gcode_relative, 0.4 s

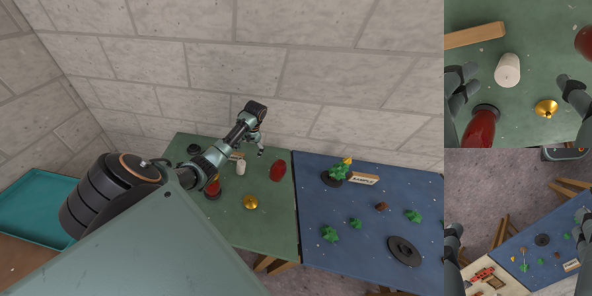R 342 -463 497, 0 0 -100, 0 100 0, 126, tips 0 -75 146, 12 74 147, -12 74 147. L 566 366 147, 1 0 -100, 33 -94 0, 90, tips 0 54 146, 12 -53 146, -12 -53 146. Base. Head 47 47. Camera 108 58 740, 46 51 -73, 74 -68 0

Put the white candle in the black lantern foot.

T1 G91 G1 X-0.4 Y0.0 Z0.4
T2 G91 G1 X-33.4 Y2.5 Z-13.4 A0.0 B0.1 C4.1 S90.5
